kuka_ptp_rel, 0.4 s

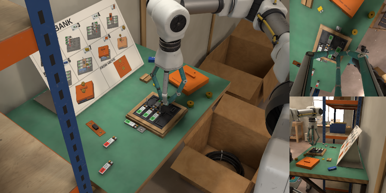R joints 99 62 -83 120 -84 98 70, 417 -212 932, 0 0 -100, -98 20 0, 11, tips 0 -18 199, 7 6 197, -6 6 197. Torso joints 273. Camera 94 429 1582, 40 -63 -66, -85 -53 -1

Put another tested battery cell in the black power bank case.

PTP_REL {A1 -1.82, A2 1.41, A3 -1.00, A4 -1.08, A5 -2.46, A6 -1.70, A7 -4.35}
GRIP(0.0)
SET_thumb({thumb_x 0.0, thumb_y -1.2, thumb_z 0.6})
SET_index({index_x -5.1, index_y 1.9, index_z -1.2})
SET_middle({middle_x 6.6, middle_y 3.7, middle_z -1.5})
